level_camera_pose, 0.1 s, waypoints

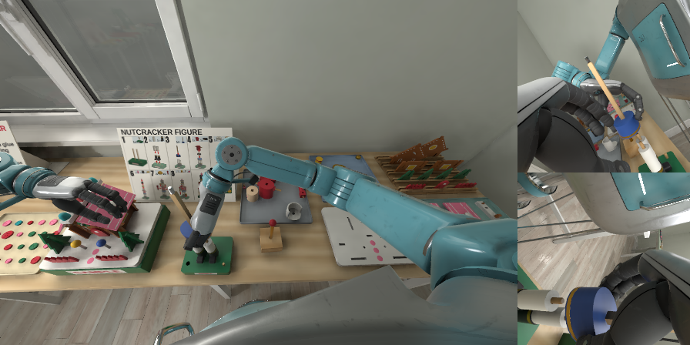R -157 423 187, -52 85 6, -11 0 -99, 48, tips 15 16 124, 24 78 125, 6 79 125. L -342 363 193, 54 82 -19, -84 53 -11, 43, tips 15 -18 124, 24 -76 126, 7 -76 126. Base. Head -16 48. Camera 624, 0 74 67, 100 0 0
R461606297448585506489500401048t500500500i500500500m500500500 L415591298554582481416553489043t500500500i500500500m500500500 B500500500 E500500

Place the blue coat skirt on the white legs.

R460610295447585502497500400034t502519497i499489498m500490498 L415591298554582482416553489043 B500499500 E503498
